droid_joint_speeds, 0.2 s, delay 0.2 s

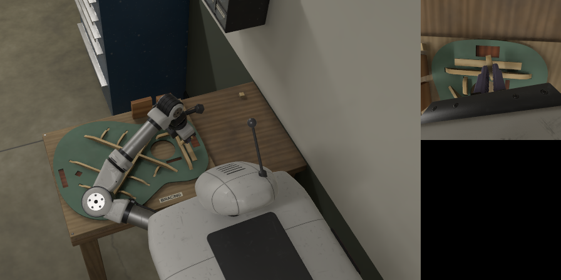R joints -56 94 58 119 68 97 6, 633 -72 53, 9 -30 -95, -96 -26 -1, 10. Torso joints 456. Base. Camera -342 364 1404, 54 -30 -78, -40 -91 7

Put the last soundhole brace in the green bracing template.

[-0.37, 0.05, 0.05, 0.08, -0.27, 0.00, 0.68, 1.00, 0.000, 0.000, 0.000, 0.00]
